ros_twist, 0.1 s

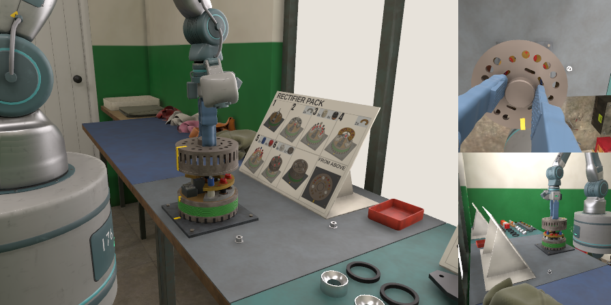R 369 185 197, 1 -4 -100, 9 -99 4, 43. Camera 328 -632 399, 10 96 -27, 99 -11 0

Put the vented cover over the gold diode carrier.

twist: {linear: {x: 0.000, y: 0.003, z: -0.022}, angular: {x: 0.00, y: 0.00, z: 0.00}}
gripper: {position: 0.034}
